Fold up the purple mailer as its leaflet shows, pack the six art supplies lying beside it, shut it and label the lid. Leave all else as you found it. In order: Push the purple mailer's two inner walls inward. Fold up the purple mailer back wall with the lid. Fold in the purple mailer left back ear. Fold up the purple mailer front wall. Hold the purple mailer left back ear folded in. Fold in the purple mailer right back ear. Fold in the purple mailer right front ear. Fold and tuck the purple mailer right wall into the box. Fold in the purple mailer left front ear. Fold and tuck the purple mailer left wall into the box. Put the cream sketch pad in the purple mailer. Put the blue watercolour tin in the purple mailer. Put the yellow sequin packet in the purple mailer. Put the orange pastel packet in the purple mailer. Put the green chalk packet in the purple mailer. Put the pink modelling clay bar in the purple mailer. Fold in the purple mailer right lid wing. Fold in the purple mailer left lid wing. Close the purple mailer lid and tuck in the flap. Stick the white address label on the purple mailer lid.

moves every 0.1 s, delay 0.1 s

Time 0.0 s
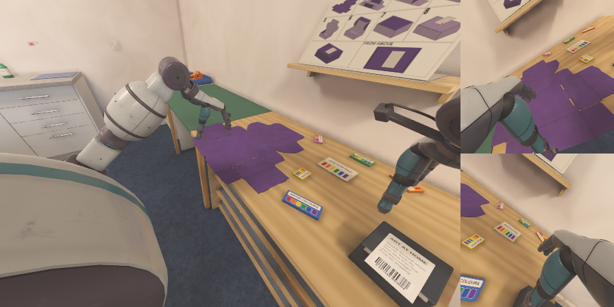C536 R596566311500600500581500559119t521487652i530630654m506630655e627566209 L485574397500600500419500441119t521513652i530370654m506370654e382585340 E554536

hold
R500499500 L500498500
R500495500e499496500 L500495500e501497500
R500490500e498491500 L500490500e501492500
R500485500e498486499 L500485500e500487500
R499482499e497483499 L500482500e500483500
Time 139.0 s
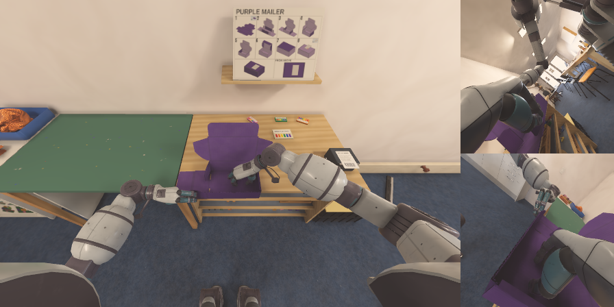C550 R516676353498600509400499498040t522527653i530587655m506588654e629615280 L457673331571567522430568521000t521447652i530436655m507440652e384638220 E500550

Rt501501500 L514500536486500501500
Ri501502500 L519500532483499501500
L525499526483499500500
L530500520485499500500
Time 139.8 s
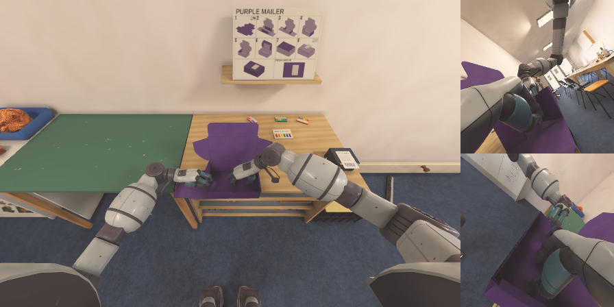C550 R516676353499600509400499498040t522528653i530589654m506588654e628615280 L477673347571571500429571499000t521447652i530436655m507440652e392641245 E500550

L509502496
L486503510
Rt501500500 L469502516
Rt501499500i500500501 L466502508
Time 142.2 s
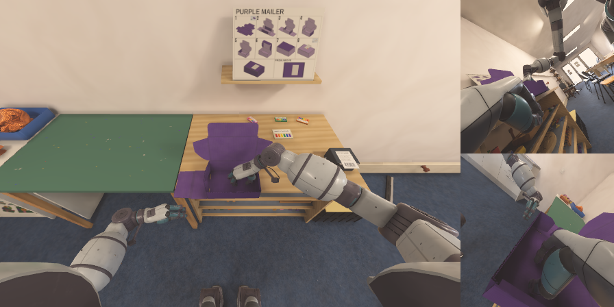C550 R516676353499600509400499498040t521528653i530588654m506588654e628615281 L443702319574564521438577484000t521447652i530436655m507440652e390641209 E500550

Rt501502500i500500501m500499500 L502512541
Rt501507499i500497500m500498500 L503489543499501502500
Rt501509498i500496499 L504477528499501503500
Rt500507499i500497499 L505467514499501503500e484492501
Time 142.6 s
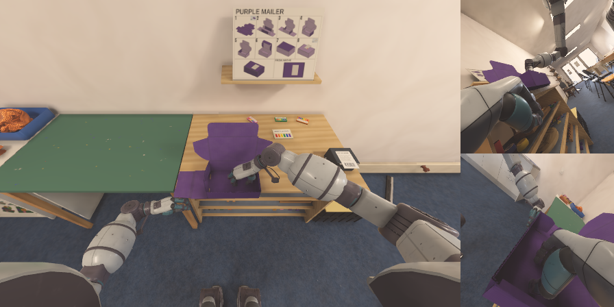C550 R516676353498600509400498498039t522528653i530588655m506587654e628615280 L444702332574564519438577484000t521447652i530436655m507440652e393644220 E500550

Rt500504500i500498500 L505462506499501503500
Rt501501500i500500501m500501500 L504461502499502503500
Rt502500501i500501501 L504460502499502502500
L504461503499502502500
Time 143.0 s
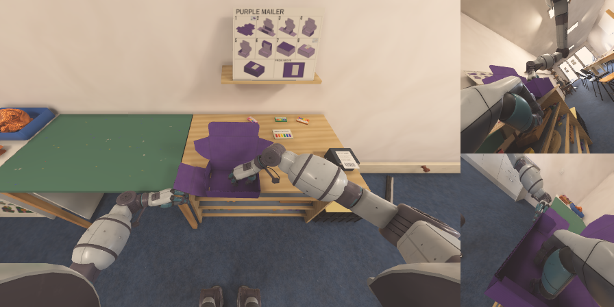C550 R516676353498600509400498498036t520530652i530584654m506587654e628615280 L446687334571568518434573485000t521447652i530436655m507440652e386640219 E500550

Rt502500501i500503500m500501500 L507462505499502502500
L513469514499504502500t504472487i499521490
L521477523500507501500t504473487i499520490m500505497e497498533
L526484529500509501500e502501544
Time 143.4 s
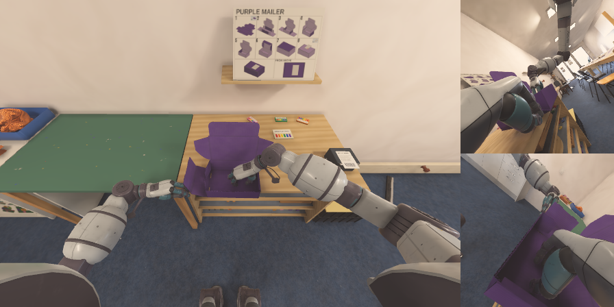C550 R516676353498600509400498498037t520529653i530585654m506588654e629615281 L449673337570570514431571486000t521447652i530436655m507441652e381637221 E500550

Rt502500500 L527486530500509501500t504472487e506501546
L524487526499508501500t505471486i499521490m500506497
L520485523499508500500
L519486518499507500500
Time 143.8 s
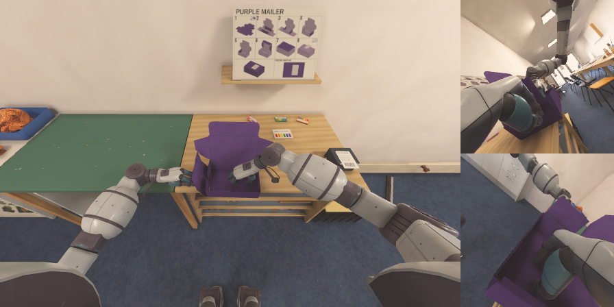C550 R516677353498600509400498498037t520529652i530586654m506588654e628615280 L459667348570571506429571495000t521447652i529436654m506441652e383637238 E500550

Rt502504500i500499500m500499500 L518487517500505500500t505472487m501505497
Rt502506500i500498500m500498500 L518489514500503501500t505473487i500521490
Ri500497500 L517490511
L511494506t505471486i500522489m500506496
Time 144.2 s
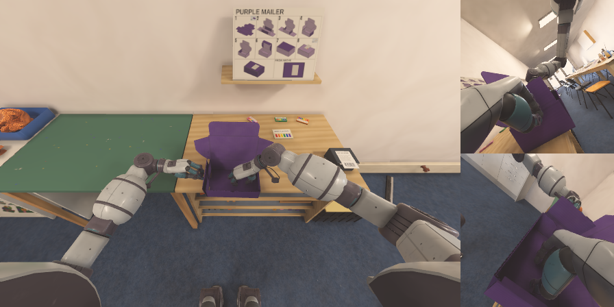C550 R516677353498600509400498498037t520529652i529586654m506586654e628615280 L466662353570571500429570499000t521447652i529436654m507440652e386637249 E500550

Rt502504500i500498500 L504498504
Rt502502500i500499500m500501500 Li500522490
Lm501506497
Rt502501500i500501500
